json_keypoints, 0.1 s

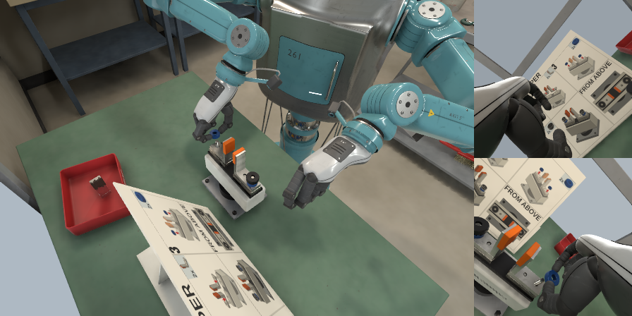R 539 -71 147, 0 0 -100, 94 -35 0, 10, tips 18 29 107, 18 63 108, 7 44 65. L 627 174 193, 42 -5 -90, -84 34 -41, 24, tips 17 -20 107, 16 -74 108, 6 -44 75. Base. Camera 885 196 622, -53 -31 -79, -52 86 1
{"right": {"points": [538.6, -71.0, 267.0, 524.8, -65.9, 147.0, 552.5, -76.3, 147.0], "thumb": [17.5, 28.9, 106.7], "index": [17.8, 63.2, 108.1], "middle": [6.6, 43.7, 65.4]}, "left": {"points": [576.3, 180.0, 301.0, 608.7, 181.5, 183.4, 645.6, 166.3, 201.6], "thumb": [16.7, -19.9, 106.8], "index": [16.5, -73.9, 107.8], "middle": [6.2, -43.6, 74.6]}, "base": [0.0, 0.0, 0.000]}

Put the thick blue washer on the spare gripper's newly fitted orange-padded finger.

{"right": {"points": [538.7, -66.1, 259.7, 529.5, -62.5, 139.7, 548.2, -69.5, 139.7], "thumb": [17.3, 30.8, 105.5], "index": [18.7, 58.2, 106.0], "middle": [6.6, 43.7, 65.7]}, "left": {"points": [576.4, 179.8, 301.0, 608.7, 181.2, 183.4, 645.8, 166.0, 201.6], "thumb": [16.7, -20.0, 106.7], "index": [16.2, -74.5, 108.5], "middle": [6.2, -43.6, 74.5]}}
